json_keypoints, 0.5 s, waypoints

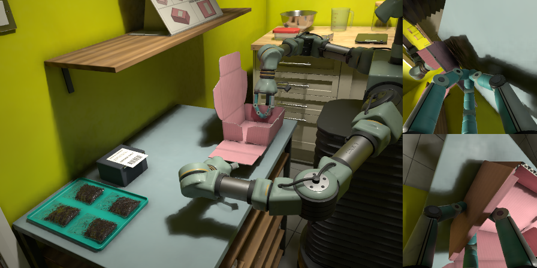R 466 1 837, -2 31 -95, 2 95 31, 3, tips 0 -14 145, 6 5 145, -4 6 146. L 447 399 834, 4 -90 -44, -2 44 -90, 0, tips 0 5 147, 6 -4 146, -5 -4 147. Base. Camera 87 1147 1413, 45 -75 -48, -88 -47 -8
{"right": {"points": [467.6, -36.1, 951.5, 465.4, -10.0, 833.8, 465.8, 12.1, 841.0], "thumb": [0.0, -13.9, 145.0], "index": [6.2, 5.3, 144.6], "middle": [-3.8, 5.7, 145.7]}, "left": {"points": [442.1, 506.3, 886.1, 447.0, 402.9, 824.5, 447.4, 394.1, 842.5], "thumb": [0.0, 4.6, 146.6], "index": [5.8, -4.0, 145.8], "middle": [-4.9, -4.3, 147.0]}, "base": [0.0, 0.0, 0.000]}

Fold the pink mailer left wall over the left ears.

{"right": {"points": [467.6, -36.4, 948.3, 465.3, -14.9, 829.1, 465.9, 16.7, 839.4], "thumb": [0.0, 4.4, 134.6], "index": [-15.2, -8.8, 127.5], "middle": [17.8, -10.4, 126.2]}, "left": {"points": [443.5, 478.1, 876.3, 449.0, 367.2, 825.3, 449.5, 356.2, 870.2], "thumb": [0.0, -17.2, 132.2], "index": [-18.8, 10.4, 125.8], "middle": [21.6, 12.7, 124.5]}, "base": [0.2, 0.0, 0.000]}
